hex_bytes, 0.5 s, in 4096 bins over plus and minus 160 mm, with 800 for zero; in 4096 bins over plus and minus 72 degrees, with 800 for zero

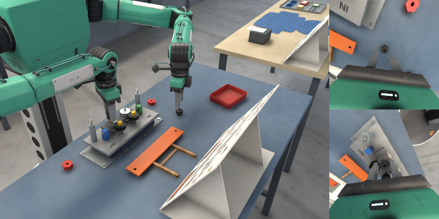R -192 598 824, 1 100 -1, -51 1 86, 35. L 54 644 975, 1 100 0, 27 0 96, 36. Base. Camera 713, 0 57 82, 100 1 0

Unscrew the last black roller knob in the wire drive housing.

7FE8077FD7FE7FEE4BAF9800800800800800800AD4800800800
